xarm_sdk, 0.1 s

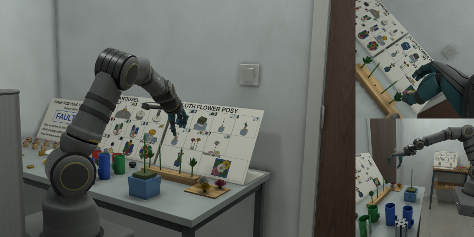R 617 109 215, 29 10 -95, 93 20 30, 46, tips 13 10 104, 17 69 105, 3 69 105. Base. Camera -529 -756 491, 79 59 -16, 61 -80 2
arm.set_servo_cartesian([616.7, 108.6, 214.8, 162.3, -2.0, 102.8])
arm.set_gripper_position(490)
arm.move_thumb(12.6, 10.1, 104.4)
arm.move_index(17.3, 69.0, 105.4)
arm.move_middle(3.1, 69.3, 105.3)
base.move(0.0, 0.0, 0.0)

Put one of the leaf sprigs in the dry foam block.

arm.set_servo_cartesian([667.7, 94.3, 163.6, 158.2, -1.5, 108.2])
arm.set_gripper_position(495)
arm.move_thumb(12.7, 10.1, 104.5)
arm.move_index(17.3, 69.2, 105.4)
arm.move_middle(3.1, 68.8, 105.2)
